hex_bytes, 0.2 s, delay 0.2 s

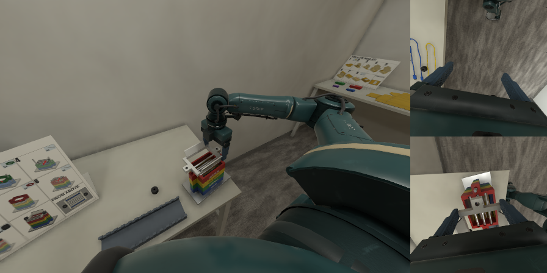R 37 389 381, 0 100 0, 65 0 -76, 91. L -443 350 -244, 0 100 0, 53 0 -85, 110. Base. Head -32 40. Camera 578, 0 64 77, 100 0 0

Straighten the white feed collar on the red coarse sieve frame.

86F8088297EA7F17E2520800800800800800800000800800800800800
